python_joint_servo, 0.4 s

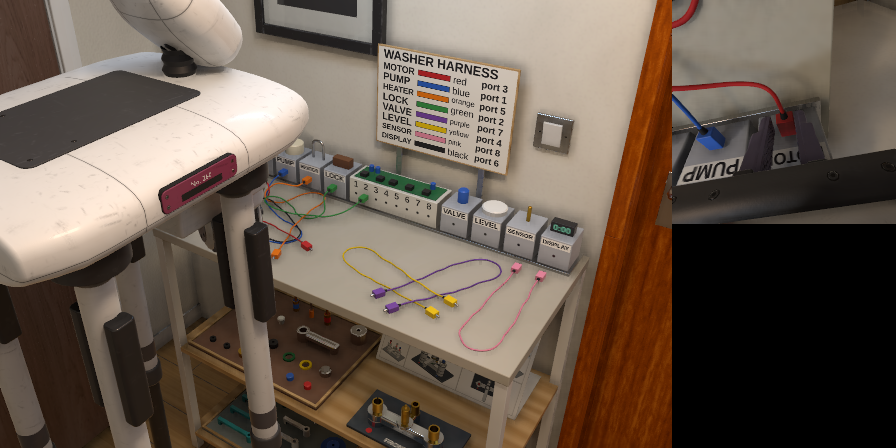R joints -61 100 126 48 48 52 -154, 838 451 48, 37 0 -93, 0 100 0, 24. Torso joints 678. Base. Camera -544 -790 965, 70 49 -52, 57 -82 -1
arm.servo_j([-1.058, 1.741, 2.193, 0.836, 0.829, 0.902, -2.691])
arm.gripper.move(0.024)
torso.move(0.678)
base.move(0.000, 0.000, 0.000)

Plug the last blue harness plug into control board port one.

arm.servo_j([-1.094, 1.780, 2.185, 0.895, 0.826, 0.905, -2.693])
